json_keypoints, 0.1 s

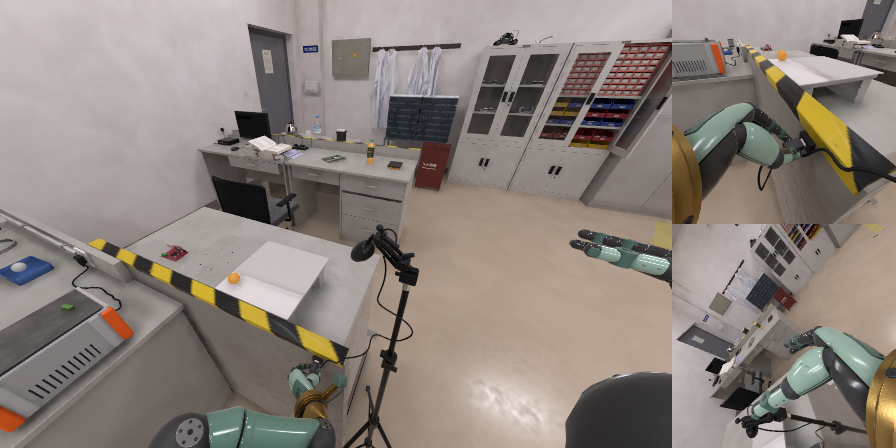R 219 -361 1359, 93 38 -3, 35 -87 -34, 81, tips 13 -10 103, 18 89 104, 3 90 105. L 423 -81 877, 50 -50 -71, -71 -71 0, 3, tips 14 -27 105, 13 -49 105, 5 -37 55. Camera 143 -41 1510, 78 -30 -55, -36 -93 0
{"right": {"points": [107.8, -406.4, 1362.1, 201.5, -317.1, 1376.0, 236.3, -405.0, 1341.5], "thumb": [12.6, -10.3, 103.3], "index": [17.8, 89.0, 104.3], "middle": [3.4, 89.6, 105.3]}, "left": {"points": [362.8, -20.4, 962.0, 414.3, -88.8, 877.0, 430.9, -72.3, 877.0], "thumb": [14.4, -26.9, 104.6], "index": [13.4, -49.3, 105.0], "middle": [5.4, -36.5, 55.0]}}

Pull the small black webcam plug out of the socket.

{"right": {"points": [106.2, -403.1, 1363.1, 199.8, -313.8, 1376.9, 234.7, -401.7, 1342.6]}, "left": {"points": [357.6, -14.0, 962.9, 410.3, -80.9, 877.8, 424.4, -66.8, 877.9], "thumb": [14.9, -51.6, 94.0], "index": [17.4, -27.7, 94.2], "middle": [5.3, -36.5, 53.7]}}
